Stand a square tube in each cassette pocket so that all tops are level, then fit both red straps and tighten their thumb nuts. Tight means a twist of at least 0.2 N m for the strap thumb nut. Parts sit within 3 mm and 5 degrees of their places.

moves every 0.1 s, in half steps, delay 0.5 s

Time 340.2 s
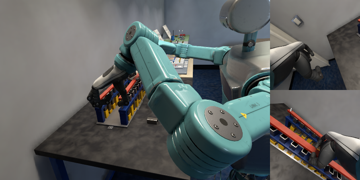C523 R492587481502599490405505530009t517530607i518562608m506545562e572558521 L477564363499600500600501507028t516483607i517424608m506456574e525547302

R502504501498502499500
R501506502
R500506500498500501500
R500508500498500501500
R500506500
R498504501
R498502501498498501500
hold
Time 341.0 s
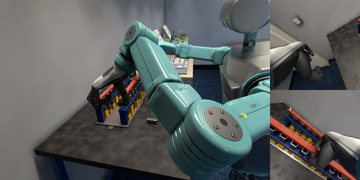C523 R493588482503599489405506531009t517530607i518562608m506545562e572559522 L477564363499600500600501507028t516483607i517424608m506456574e525547302

R502500499500500500500
R504500499500502500500
R504502499
hold
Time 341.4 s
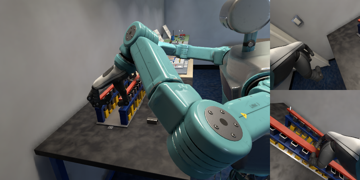C523 R492589482503599488405506531009t517530607i518562608m506545562e572559522 L477564363499600500600501507028t516483607i517424608m506456574e525547302

R499502498
R500502500
hold
R501500502498500501500
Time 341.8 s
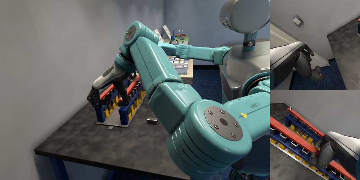C523 R493590482502599487405506530009t517530607i518562608m506545562e573560522 L477564363499600500600501507028t516483607i517424608m506456574e525547302

hold
R500500500
hold
hold
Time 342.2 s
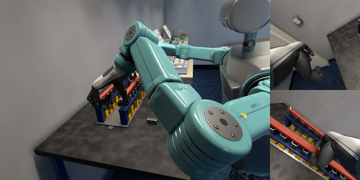C523 R493590481502599487405506531009t517530607i518562608m506545562e573560522 L477564363499600500600501507028t516483607i517424608m506456574e525547302

hold
R500504500
R500510500
R500516500498500501500
R500518500t500506498i502491496
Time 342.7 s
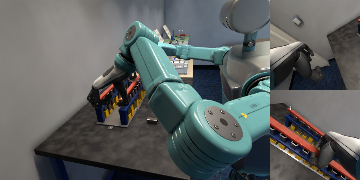C523 R493591482502599486405506531009t517530607i518562608m506545562e573560522 L477564363499600500600501507028t516483607i517424608m506456574e525547302

R501516502498500501500t500502499i501497499
R501512502498500501500t500499500i500501500
R500508500t500498500
Rt499497500i499502500
Ri499503500
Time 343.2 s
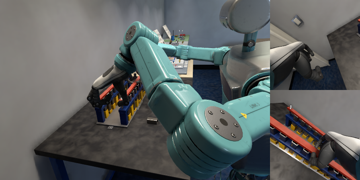C523 R493592482502599486405506531009t517530607i518562608m506545562e573561523 L477564363499600500600501507028t516483607i517424608m506456574e525547302

Rt499495500i499507499m500499502
Rt500491501i499510499m500499506
Rt500493501m500498507
Rt500497499m500499507
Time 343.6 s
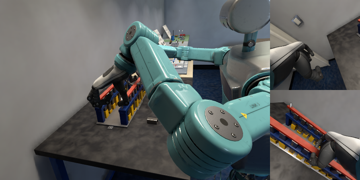C523 R493595482502599484405506531011t517529607i518563609m506545562e574563523 L477564363499600500600501507028t516483607i517424608m506456574e525547302

R501496502m500500506
R509478510502502499500
R520462525502506501500t500499500
R537456548504512501500t500499500
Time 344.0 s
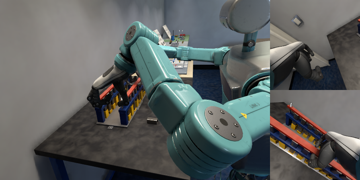C523 R493595482502599484405507531020t516523607i517570608m506544565e574563523 L477564363499600500600501507028t516483607i517424608m506456574e525547302

R553460566508516500500t500499500i500501500m500500501
R562468576510516499500t500499500
R564476577510516499500t500499500i500502500
R563482579508518500500i500501500
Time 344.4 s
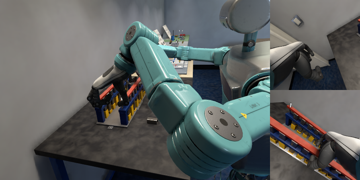C523 R493594482502599485405507531025t516519607i516575608m506543573e574562523 L477564363499600500600501507028t516483607i517424608m506456574e525547302

R563484579508518500500
R564488581510518497500
R562492578510516497500
R553500566508514498500
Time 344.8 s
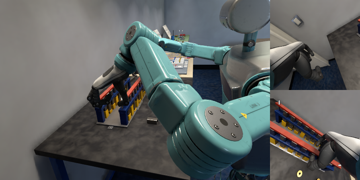C523 R503586495500599490409504540026t516518607i516575608m506543574e584558529 L477564363499600500600501507028t516483607i517424608m506456574e525547302

R540506551506510498500
R522506527
hold
R500500500
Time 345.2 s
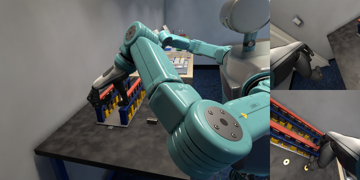C523 R515582510499600495414501551028t516518607i516576608m506543574e599557535 L477564363499600500600501507028t516483607i517424608m506456574e525547302

hold
hold
Rt500499501i499501502
Rt501495508i498507510
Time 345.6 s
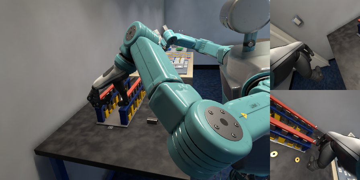C523 R525583522500600500419500558028t516518607i516576608m506543574e609557537 L477564363499600500600501507028t516483607i517424608m506456574e525547302

Rt502486515i498518516
Rt498477515i500523513
Rt498477508
Rt499486502
Rt500494499i501504499
Rt500498499
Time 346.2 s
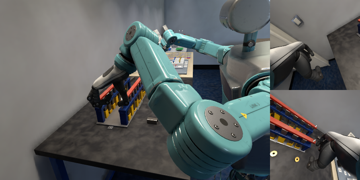C523 R525583523500600500419500558031t516516609i515579612m506543574e609557537 L477564363499600500600501507028t516483607i517424608m506456574e525547302

Ri500503499
hold
R500494500t500501500i500499500
R501476502i500498501
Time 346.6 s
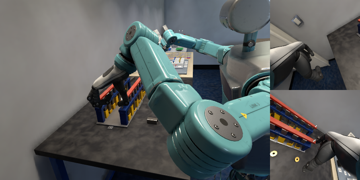C523 R525583523500600500419500558068t515490624i515602625m506543574e609557537 L477564363499600500600501507028t516483607i517424608m506456574e525547302

R501490502500502500500t500510502i500491502
R502544499t500515501i500486501
R502592499t500515501i500486501
R501610502t500512500i500489500
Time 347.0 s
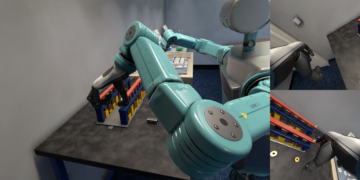C523 R525583523500600500419500558072t516488623i515606624m506543574e609557537 L477564363499600500600501507028t516483607i517424608m506456574e525547302

R501604502t499512500i499489500
R501588498t500507500i500489500
R502564499t500505500i500496500
R500534500t500503500i500496500
